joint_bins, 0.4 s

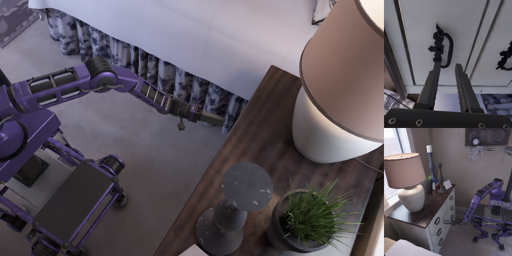R joints -60 88 -7 62 -128 59 71, 566 545 63, 96 28 -9, -9 -2 -100, 27. Torso joints 48. Camera 750 -117 1221, -21 43 -88, 86 51 5

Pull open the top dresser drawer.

131 132 127 118 128 123 125 86 128
